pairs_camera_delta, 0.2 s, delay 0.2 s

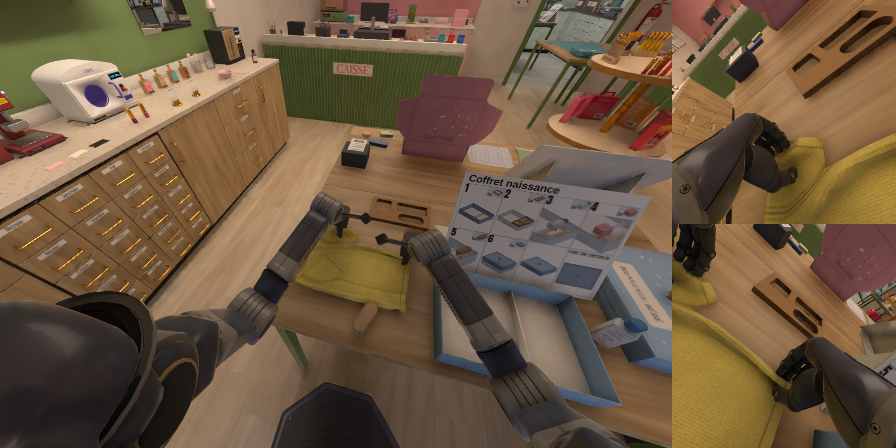R 219 107 720, 0 68 74, 26 -71 65, 14, tips 15 30 124, 21 59 125, 4 59 125, -13 62 121, -27 64 109. L 22 20 800, 0 67 74, -27 72 -64, 30, tips 14 -23 124, 21 -68 125, 4 -68 125, -12 -68 121, -28 -69 109. Base. Head 14 48. Camera 620, 0 -67 -74

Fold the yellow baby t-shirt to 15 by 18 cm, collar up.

R: position x=+0 y=+1 z=+2 rotation rx=+0.1 ry=+0.1 rz=+0.0 grip=-13 thumb thumb_x=+1 thumb_y=+6 thumb_z=+0 index index_x=+0 index_y=-7 index_z=+0 middle middle_x=+0 middle_y=-8 middle_z=+0 ring ring_x=+0 ring_y=-8 ring_z=+0 little little_x=+0 little_y=-8 little_z=+0 | L: position x=+0 y=+3 z=+2 rotation rx=-0.3 ry=-0.1 rz=+0.1 grip=-11 thumb thumb_x=+1 thumb_y=-6 thumb_z=+0 index index_x=+0 index_y=+6 index_z=+0 middle middle_x=+0 middle_y=+6 middle_z=+0 ring ring_x=+0 ring_y=+6 ring_z=+0 little little_x=+0 little_y=+8 little_z=+0 | base forward=+0 left=+0 turn_left=+0.0
